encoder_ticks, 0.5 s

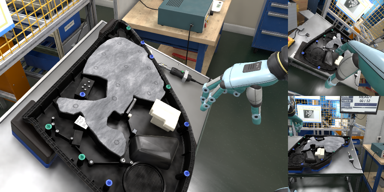R joints -13 -27 3 87 -8 80 13, 568 61 1302, 1 1 -100, 100 -3 1, 114, tips 18 -12 147, 28 123 149, 7 123 149, -12 48 79, -26 46 71. Camera 601 593 1830, 26 -66 -70, -93 -38 0
1903,1746,2078,3041,1954,2958,2199,114,18,-12,147,28,123,149,7,123,149,-12,48,79,-26,46,71

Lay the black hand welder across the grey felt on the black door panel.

2216,1710,2117,3121,2091,2822,2080,108,18,-8,148,28,120,150,7,120,149,-12,49,79,-25,46,71
